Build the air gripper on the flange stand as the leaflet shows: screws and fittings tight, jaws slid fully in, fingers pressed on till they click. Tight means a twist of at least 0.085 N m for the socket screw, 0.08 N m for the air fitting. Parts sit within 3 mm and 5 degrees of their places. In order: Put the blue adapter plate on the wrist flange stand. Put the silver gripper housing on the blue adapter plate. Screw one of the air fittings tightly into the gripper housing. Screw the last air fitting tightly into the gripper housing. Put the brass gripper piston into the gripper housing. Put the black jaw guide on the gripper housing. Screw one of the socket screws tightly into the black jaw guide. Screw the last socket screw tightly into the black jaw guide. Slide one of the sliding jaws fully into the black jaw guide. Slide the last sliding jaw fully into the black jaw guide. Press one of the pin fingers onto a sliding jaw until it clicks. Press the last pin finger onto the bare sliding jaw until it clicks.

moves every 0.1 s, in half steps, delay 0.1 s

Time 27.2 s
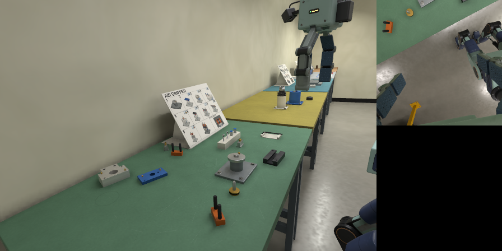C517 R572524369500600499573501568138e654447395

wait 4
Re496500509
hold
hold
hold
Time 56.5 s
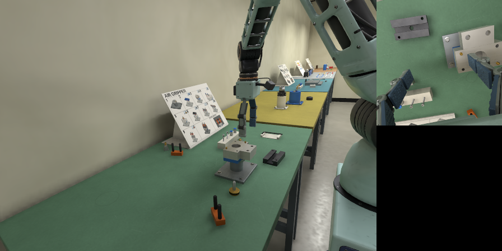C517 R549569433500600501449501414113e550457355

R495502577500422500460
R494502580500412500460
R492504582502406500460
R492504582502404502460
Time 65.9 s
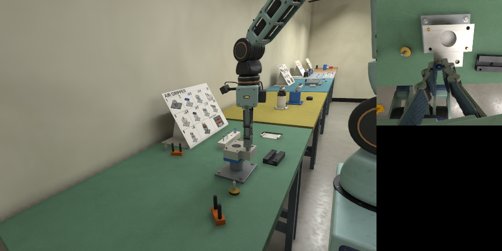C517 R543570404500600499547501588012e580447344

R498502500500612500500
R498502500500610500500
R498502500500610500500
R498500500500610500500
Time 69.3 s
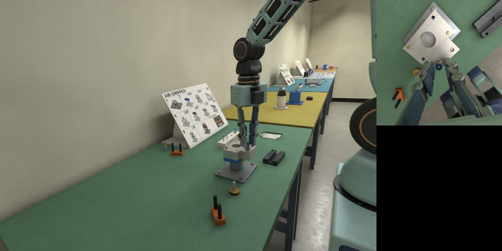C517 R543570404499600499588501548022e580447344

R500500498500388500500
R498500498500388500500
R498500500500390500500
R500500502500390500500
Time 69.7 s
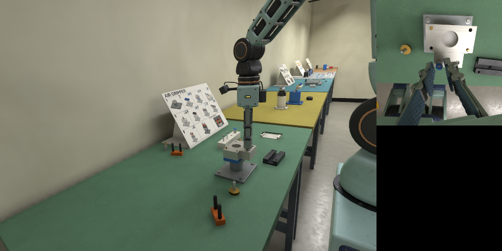C517 R543570405500600499521501598022e580447344

R500500500500388500500
R500500500500390500500
R498500500500390500500
R498500500500388500500
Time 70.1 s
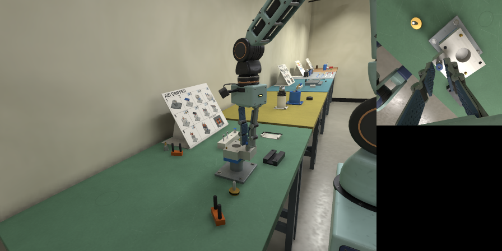C517 R542570405501600499450501587022e580447345

R500500500500388500500
R500500500500396500500
R500500500500434500500
R500500500502478500478
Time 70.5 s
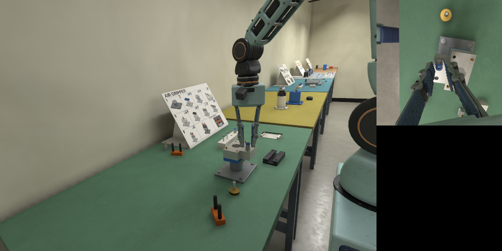C517 R541570405501600500401501511022e580447345

hold
hold
hold
hold
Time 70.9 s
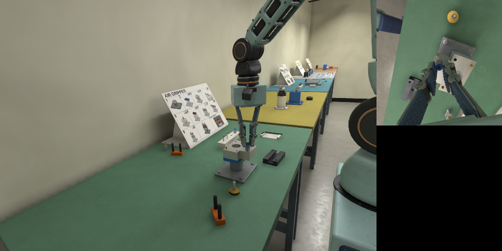C517 R541570405501600501400501501013e580447344

hold
hold
hold
R500500500500548500500
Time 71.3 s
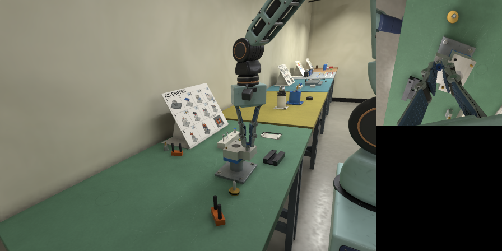C517 R541570405501600501400501502012e580447344

R500500502500594500500
R500500502500610500500
R500500502500612502500
R500500502500610502500
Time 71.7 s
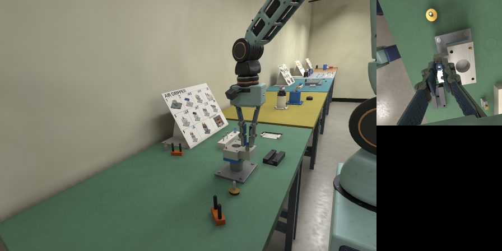C517 R541570405501600500423501563012e580447345

R500500502500610500500
R500500500500612500500
R500500500500612500500
R500500500500610500500
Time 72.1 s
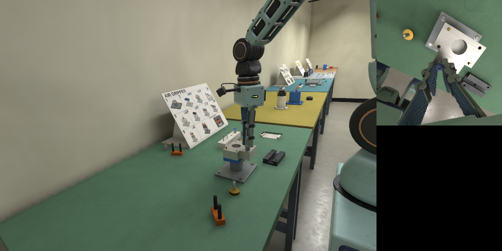C517 R542570405501600499486501599012e580447345

R500500500500610500500
R500500500500612500500
R500500500500612500500
R500500498500612500500
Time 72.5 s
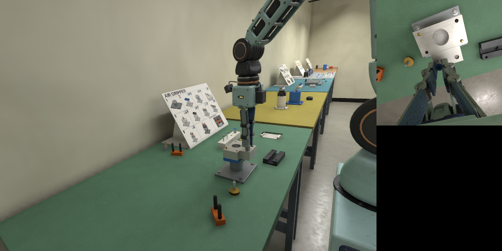C517 R543570404500600499572501569012e580447345

R500500498500612500500
R500502498500612500500
R500502500500612500500
R500502500500612500500
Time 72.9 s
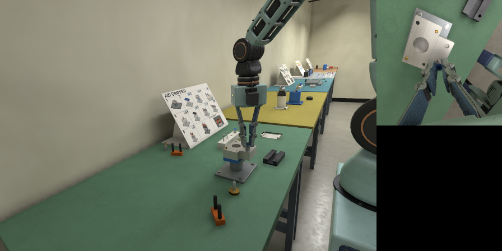C517 R543570403499600500600501492012e580447344

R500502500500612500500
R500502500500612500500
R500502500500612500500
R500502500500612500500
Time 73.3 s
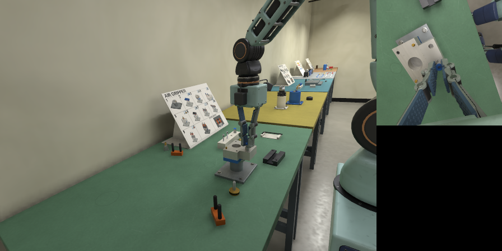C517 R542570403499600500560501420012e580447344

R502502500500612500500
R502502500500610500500
R500502500500604500500
R500502502500564500500
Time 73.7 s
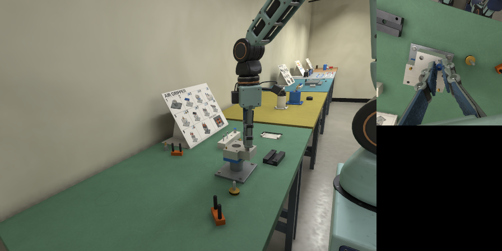C517 R541570403499600501481501402012e580447344

R500502502500524500514
R500502502500504500510
hold
hold
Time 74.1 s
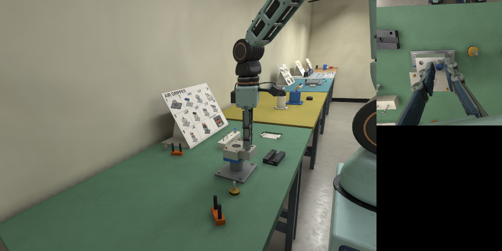C517 R541570403500600501462501408023e579447344

hold
hold
R500500500500452500500
R500500498500406500500
R500500498500390500500
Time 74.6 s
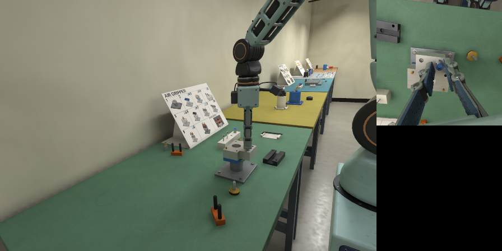C517 R541570403500600501486501401023e579447344

R500500500500390500500
R498500500500388500500
R498500500500388500500
R500500500500388500500
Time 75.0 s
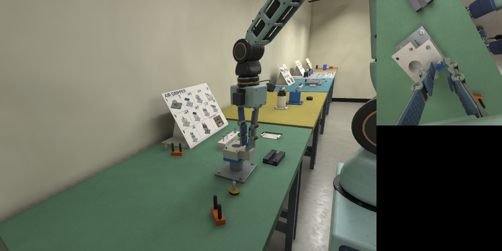C517 R542570403499600500565501424023e579447344

R500500500500390500500
R500500500500388500500
R500500500500390500500
R500500500500390500500
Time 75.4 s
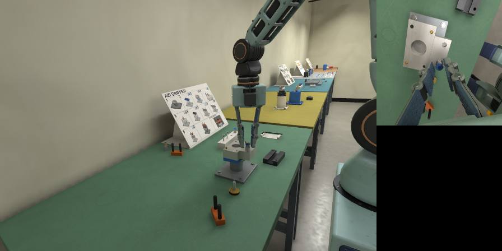C517 R543570403499600500600501498023e580447344

R500500500500388500500
R500500500500390500500
R500500500500390500500
R500500500500388500500
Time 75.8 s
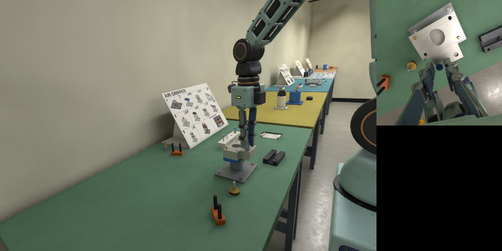C517 R543570404499600499568501573023e580447344

R502500500500388500500
R502500500500388500500
R500500500500388500500
R498500500500388500500
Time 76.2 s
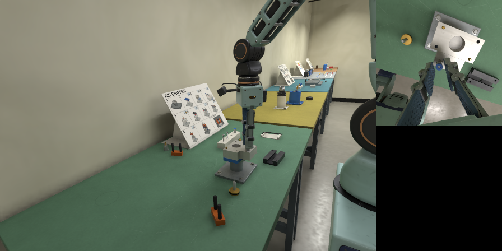C517 R543570405500600499490501599023e580447345

R500500500500390500500
R500500500502388500500
R500500500502386500500
R500500500500388500500
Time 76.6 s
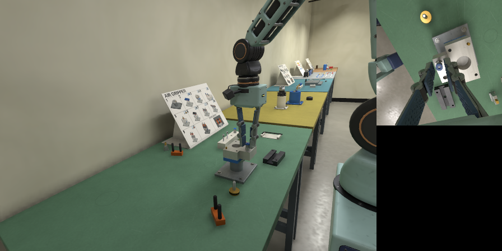C517 R542570405501600500426501567023e580447345

R500500500500398500500
R500500500500436500500
R500500500500478500478
hold
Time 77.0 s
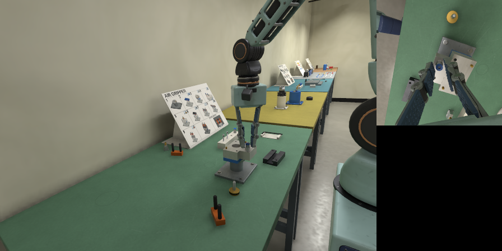C517 R541570405501600500400501502022e580447345

hold
hold
hold
hold
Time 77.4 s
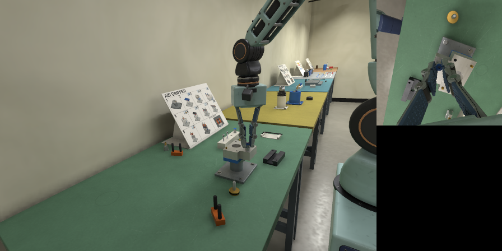C517 R541570405501600500400501502012e580447345

hold
hold
R500498500500548500500
R500498502500594500500
R500498502500610500500
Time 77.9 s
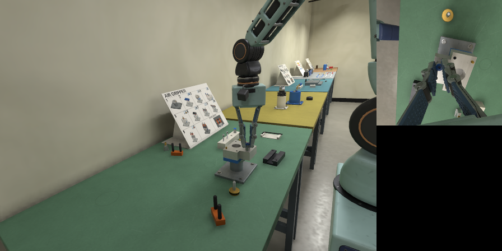C517 R541570405501600500404501527012e580447345

R500498500500610500500
R500498500500610500500
R500500500500610500500
R500500500500612500500
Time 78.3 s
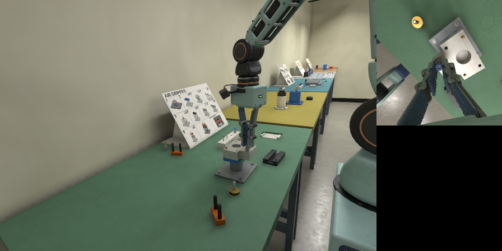C517 R542570405501600499455501589012e580447345

R500500500500610500500
R500500500500612500500
R500500502500610500500
R500500502500612500500
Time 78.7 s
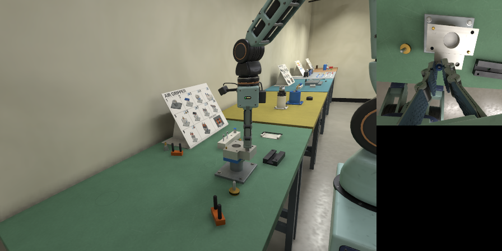C517 R543570405500600499537501593012e580447345

R500500500500610500500
R500500500500612500500
R500500500500614500500
R500500500500610500500
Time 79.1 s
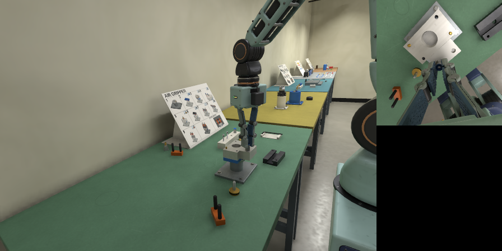C517 R543570404499600499594501533012e579447345

R498502500500610500500
R500500500500610500500
R500500500500610500500
R500500500500610500500
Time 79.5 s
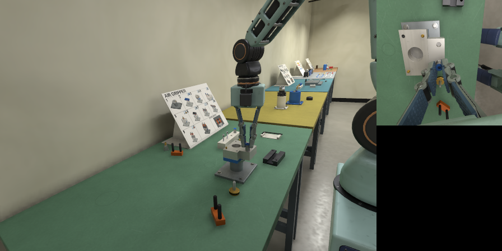C517 R542570403499600500588501452012e579447344

R500500500500612500500
R500500500500612500500
R500500500500610500500
R500500500500612500500
